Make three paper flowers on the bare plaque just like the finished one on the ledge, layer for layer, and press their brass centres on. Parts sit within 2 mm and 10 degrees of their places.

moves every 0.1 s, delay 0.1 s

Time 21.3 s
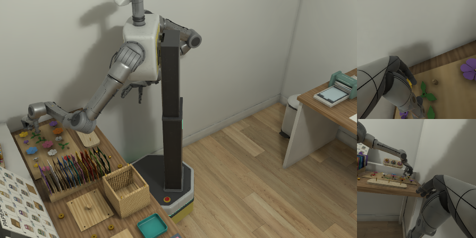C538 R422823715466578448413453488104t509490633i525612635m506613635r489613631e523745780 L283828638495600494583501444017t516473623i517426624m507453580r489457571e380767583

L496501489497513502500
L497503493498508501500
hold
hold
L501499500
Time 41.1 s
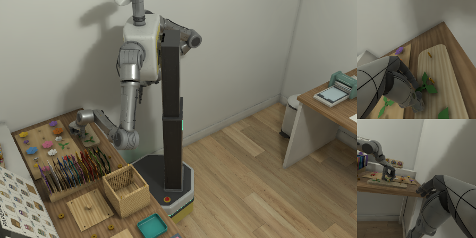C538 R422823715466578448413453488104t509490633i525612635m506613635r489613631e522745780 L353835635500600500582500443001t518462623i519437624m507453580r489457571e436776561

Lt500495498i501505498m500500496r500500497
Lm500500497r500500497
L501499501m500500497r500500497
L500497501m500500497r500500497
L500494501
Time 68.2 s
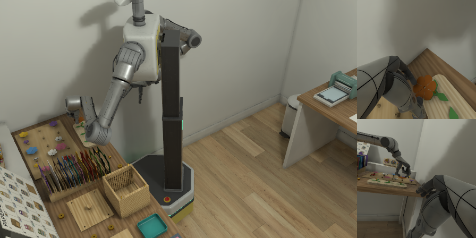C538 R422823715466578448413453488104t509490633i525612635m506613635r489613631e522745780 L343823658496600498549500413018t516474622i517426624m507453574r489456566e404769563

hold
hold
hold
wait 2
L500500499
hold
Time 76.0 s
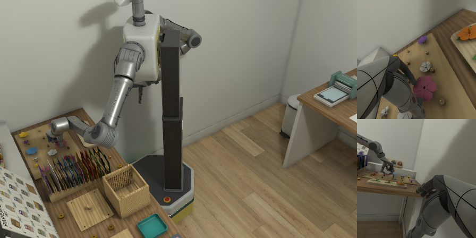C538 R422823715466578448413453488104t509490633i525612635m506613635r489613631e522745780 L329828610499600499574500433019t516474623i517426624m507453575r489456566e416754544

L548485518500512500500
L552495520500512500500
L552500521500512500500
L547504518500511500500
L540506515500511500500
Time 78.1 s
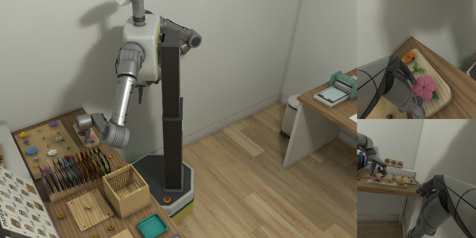C538 R422823715466578448413453488104t509490633i525612635m506613635r489613631e522745780 L366831624498600498547499412018t516474622i517426624m507453573r489456566e429751539

L501503501
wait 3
Lt500497499m500500501
Lt500501500i500498500m500500503r500500502
Lt499506500i499494500m500500506r500501505
Lt499507500i499492500m500500506r500501505
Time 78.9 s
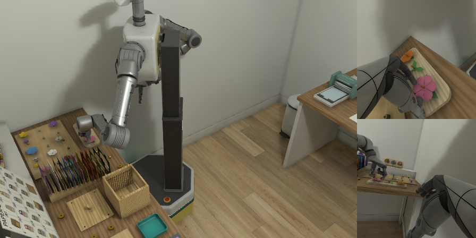C538 R422823715466578448413453488104t509490633i525612635m506613635r489613631e522745780 L366832624498600498547499411018t516474622i517426624m507453575r489456566e430753539

Lt499507500i499493500
hold
Lt500501500i500499500
hold
L500496501
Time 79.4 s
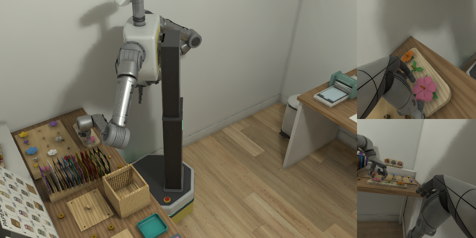C538 R422823715466578448413453488104t509490633i525612635m506613635r489613631e522745780 L366832624498600498547499411030t514481622i516418624m507453581r489457571e430753539

L500491500
L496485498
L488482497500499500500
L476483494500498500500
L463487490
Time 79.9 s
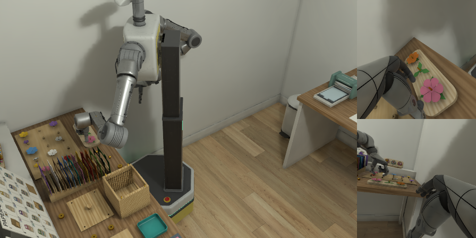C538 R422823715466578448413453488104t509490633i525612635m506613635r489613631e522745780 L363826623498600498547500412029t515481622i516418624m507453581r489457571e428750538

L452491486500498500500
L446495484500498500500
L444497483500497500500
L444498483
L446499484500498500500
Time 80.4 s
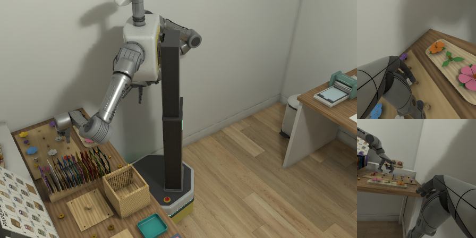C538 R422823715466578448413453488104t509490633i525612635m506613635r489613631e522745780 L337823615499600498551499414029t515481622i516418624m507453581r489457571e411743538

L447500485500498500500
L447501485500497501500
L448501484500497501500
L448500482
L448499482500498501500
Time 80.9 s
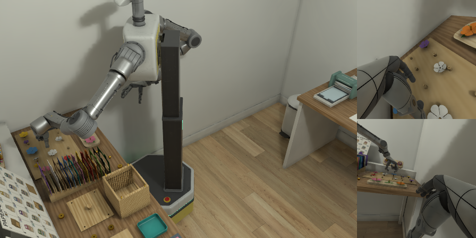C538 R422823715466578448413453488104t509490633i525612635m506613635r489613631e522745780 L310824607499600499554500416029t515481622i516418624m507453581r489457571e393739545

L453499484499497501500
L459499486
L471502490499498500500
L485507494
L495508498
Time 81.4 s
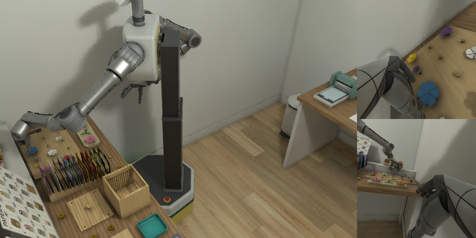C538 R422823715466578448413453488104t509490633i525612635m506613635r489613631e522745780 L289825600499600499557500418029t515481622i516418624m507453581r489457571e379740556

L500504500
hold
hold
hold
L500504500
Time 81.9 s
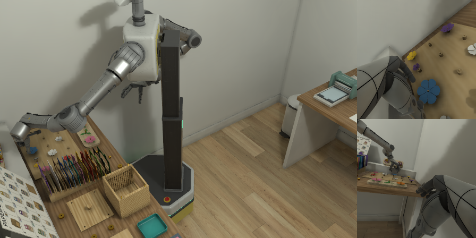C538 R422823715466578448413453488104t509490633i525612635m506613635r489613631e523745780 L288827599499600499557500418029t515481622i516418624m507453581r489457571e378742558

L501509500
L501512501
L501510501
L501506501
hold
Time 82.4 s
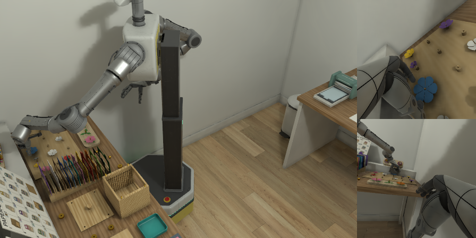C538 R422823715466578448413453488104t509490633i525612635m506613635r489613631e522745780 L288832600499600499557500418029t515481622i516418624m507453581r489457571e378744560

hold
hold
Lt500497500i500503500
Lt501494500i501506500
Lt502491500i501506500
Lt501495500i501505500
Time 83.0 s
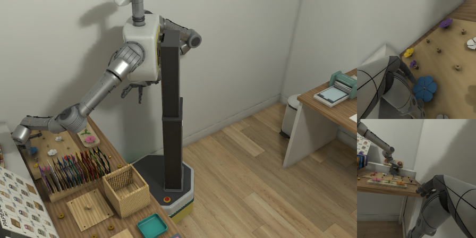C538 R422823715466578448413453488104t509490633i525612635m506613635r489613631e522745780 L288832599499600499557500418023t515477622i517422624m507453581r489457571e378745560

Lt501496500i501505500
Lt500499499i500502499
Lt500497499i500504499m500500497r500500498
Lt500496499r500500497
L501496500m500500496r500500497
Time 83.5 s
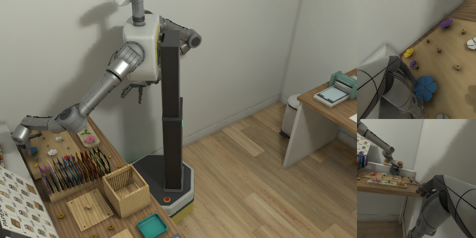C538 R422823715466578448413453488104t509490633i525612635m506613635r489613631e522745780 L288832599499600499557500418019t516474622i517425624m507453579r489457570e378745560

L501492501m500500497r500500497
L504486502500496501500
L510481506500491501500m500500498r500499498
L522479512500487500500
L536480521500485500500
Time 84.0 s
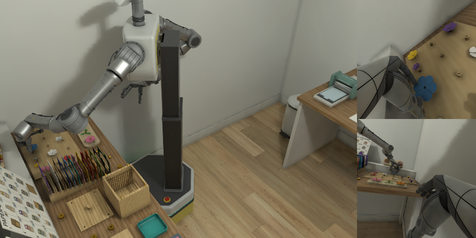C538 R422823715466578448413453488104t509490633i525612635m506613635r489613631e522745780 L290827601498600498563500423018t516473622i517425624m507453575r489456566e380742556

L547485527500484500500
L552490529500483501500
L552494528500483501500
L551496528500483501500
L552498528500483500500
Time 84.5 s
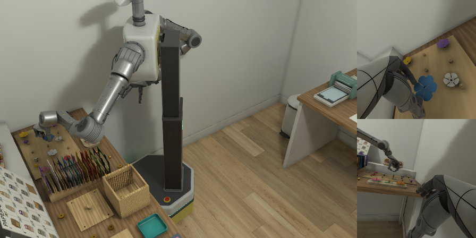C538 R422823715466578448413453488104t509490633i525612635m506613635r489613631e522745780 L314820614498600497583500444017t516473622i517426624m507453574r489456566e400749547

L554500530500482500500
L553500531500482500500
L552500531499483500500
L550500531499483500500
L549501531499483500500
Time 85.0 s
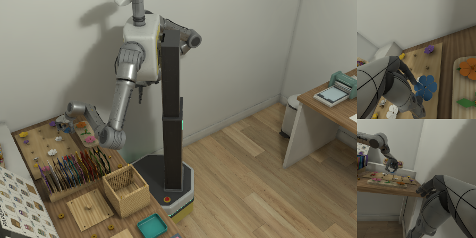C538 R422823715466578448413453488104t509490633i525612635m506613635r489613631e522745781 L340820629498600497596501472016t516472622i517427624m507453574r489456566e421769555

L546503527499483500500
L540506521499484499500e531525533
L529510514499488499500e523517525
L514513507499493499500e513509514
L505512502
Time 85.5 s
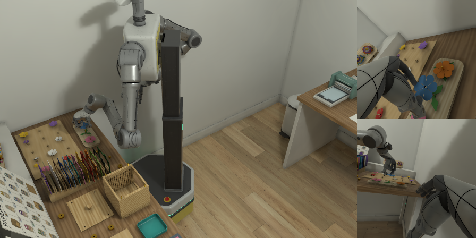C538 R422823715466578448413453488104t509490633i525612635m506613635r489613631e522745780 L359822640499600497600501497016t516472622i517427623m507453574r489456566e437783571

hold
hold
hold
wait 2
L499500499
hold
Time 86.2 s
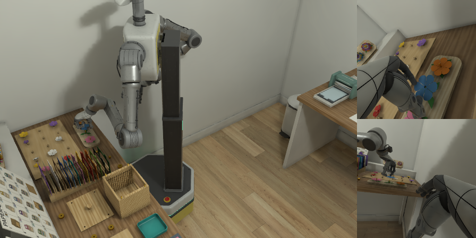C538 R422823715466578448413453488104t509490633i525612635m506613635r489613631e522745780 L360825640500600496600500498016t516472622i517427623m507453574r489456566e439784572

hold
hold
L501503497499493502500
L501507495499488503500
L501509496499490502500
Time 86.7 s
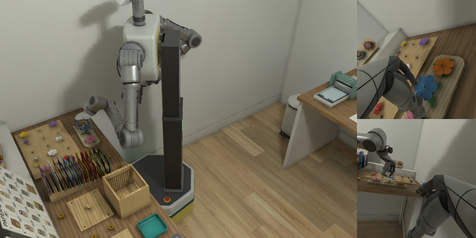C538 R422823715466578448413453488104t509490633i525612635m506613635r489613631e522745780 L360826639499600495600502504015t516471622i517427623m507453574r489456566e440785573

L500509497
L500511498
L500512498
L500511498t500497500i500502500m500500499
L500509498
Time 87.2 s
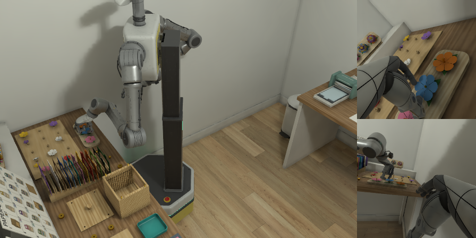C538 R422823715466578448413453488104t509490633i525612635m506613635r489613631e522745780 L360831638498600495599503510015t516472622i518428623m507453574r489456566e443786577

hold
L500502499t500496499i500503499
hold
hold
hold
Lt500499499i500500499m500500502r500500501
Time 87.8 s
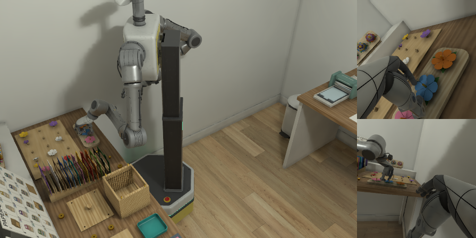C538 R422823715466578448413453488104t509490633i525612635m506613635r489613631e522745780 L360833637498600495599503510015t516471622i518428624m507453573r489456566e444786577

Lt499505500i499495500m500500505r500501504
Lt499508500i499492500m500500506r500501505
Lt499509500i499491500m500500505
Li499495500r500500502
Lt500502500
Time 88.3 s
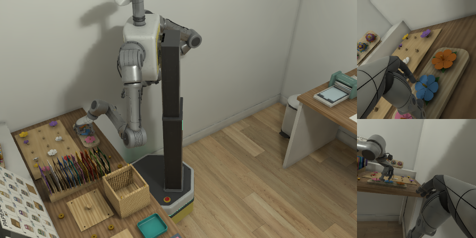C538 R422823715466578448413453488104t509490633i525612635m506613635r489613631e522745780 L360833637498600494599503510027t515479622i517419623m507453580r489457571e444786576

hold
L500499500
L500494500
L500489501e495500498
L494484503
L486482506
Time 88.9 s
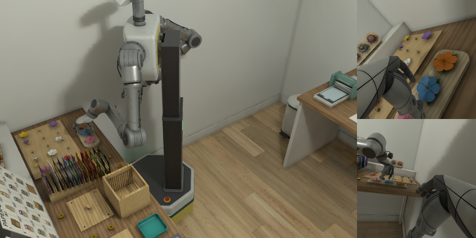C538 R422823715466578448413453488104t509490633i525612635m506613635r489613631e522745780 L360830638498600495599503510028t515480622i516418623m507453580r489456571e443786576

L470483511500500499500
L457488515e455504519
L449492519e449503522
L448494520499501499500e450501525
L449496522e453499526
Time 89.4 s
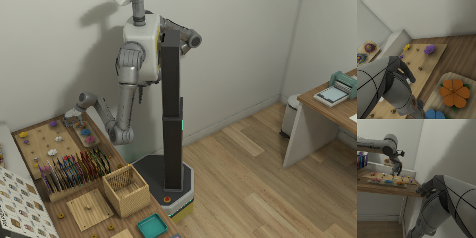C538 R422823715466578448413453488104t509490633i525612635m506613635r489613631e522745780 L341824645499600494599502510028t515480622i516418623m507453580r489457571e426788583

L450497522e455496526
L450498521e457493526
L450499519500500500500e459491525
L455501517e463490523
L463502514
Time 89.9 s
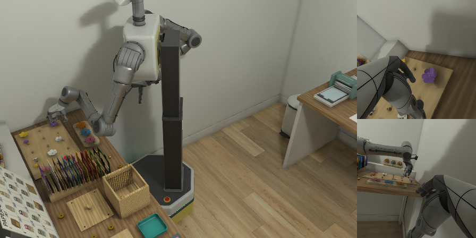C538 R422823715466578448413453488104t509490633i525612635m506613635r489613631e522745780 L315823655501600493600500509028t515480622i516418623m507453580r489456571e402786597

L477506508
L490510503
L499508500
L501503499
L501500499500501500500
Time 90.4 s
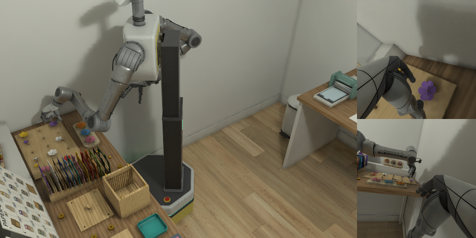C538 R422823715466578448413453488104t509490633i525612635m506613635r489613631e522745780 L306827659500600493600500509028t515480622i516418623m507453580r489456571e394783603

hold
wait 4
L502499499
hold
hold
L501499499
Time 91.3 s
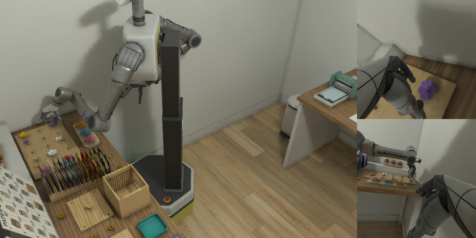C538 R422823715466578448413453488104t509490633i525612635m506613635r489613631e522745780 L306827658501600493600500508028t515480622i516418623m507453580r489456571e394783603

hold
L500502499t500499500
L499507498t500497500i500503500m500500498r500500499
L499511498t500499500i500501500m500500499r500500501
L499513499t500499500i500502500r499500500
L500510500m500500501r500500501
L501505500
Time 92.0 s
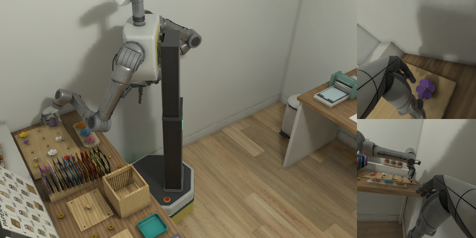C538 R422823715466578448413453488104t509490633i525612635m506613635r489613631e522745780 L305831658501600493600500509025t515478622i517420623m507453579r489457572e395784603

hold
L501499499
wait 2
Lt500499500i500502500
Lt501495500i501505500
Lt501492500i501508500
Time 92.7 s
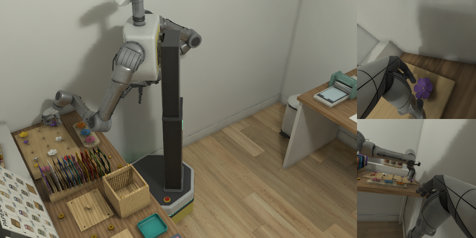C538 R422823715466578448413453488104t509490633i525612635m506613635r489613631e522745780 L305832658501600493600500508025t515478622i517421623m507453580r489457572e395784603

Lt502490500i501505500
Lt501496500i501505500
Lt501496500i501505500
Lt500497499i500503499m500500499r500500499
Lt500496499i500504499m500500497r500500497
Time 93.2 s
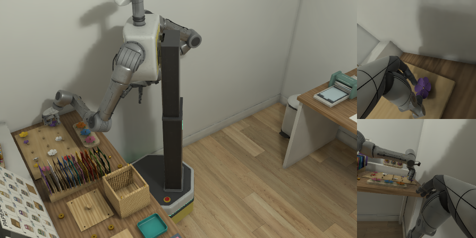C538 R422823715466578448413453488104t509490633i525612635m506613635r489613631e522745780 L305832658501600493600500508014t516471623i518428624m507453580r489457572e395784603

L501499499m500500496
L500495500r500500497
L500489500m500500497r500500497
L504482501500505501500
L511478501499511501500
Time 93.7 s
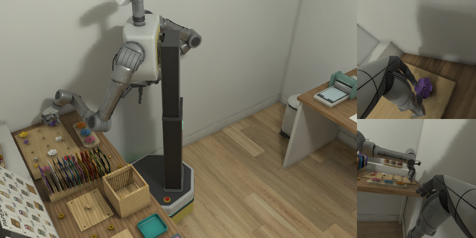C538 R422823715466578448413453488104t509490633i525612635m506613635r489613631e522745780 L305830658501600493600500508013t516470622i518429624m507453576r489456568e395784603

L526478500498516500500t500496499m500500499r500499499e507497473
L540480499498518500500e514498468
L551486498498518500500e523500465
L556493497498518500500
L558499496498518500500
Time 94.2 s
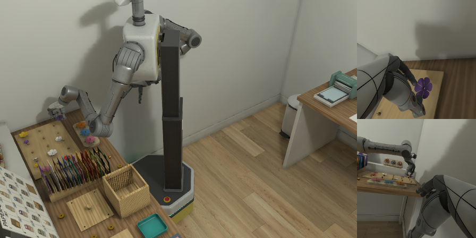C538 R422823715466578448413453488104t509490633i525612635m506613635r489613631e522745780 L319821658497599490598501483013t516470622i518429624m507453574r489456566e400783590

L556503496498518499500
L550506496498517499500
L539508497499516499500e518493474
L523511498499510499500e510494483
L509512499500505499500
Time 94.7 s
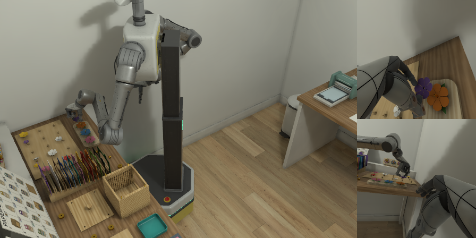C538 R422823715466578448413453488104t509490633i525612635m506613635r489613631e522745780 L345822657493599488589501454013t516470622i518429624m507453574r489455566e415782576

L502508500
L500503500
hold
hold
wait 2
L500500500
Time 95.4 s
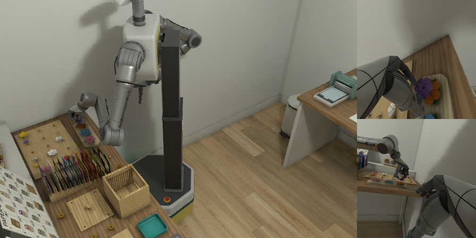C538 R422823715466578448413453488104t509490633i525612635m506613635r489613631e522745780 L347826657493599488587500450013t516470622i518429624m507453574r489455566e416781574

hold
L500500500
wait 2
L500501499501498502500
L500503499501496503500
L501505499
L500506500
L500507500
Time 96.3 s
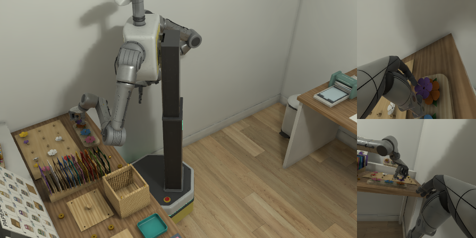C538 R422823715466578448413453488104t509490633i525612635m506613635r489613631e522745780 L347827656491599489588503453013t516470622i518429624m507453574r489455566e418782575

L500508500
L500508499
L501507499
hold
hold
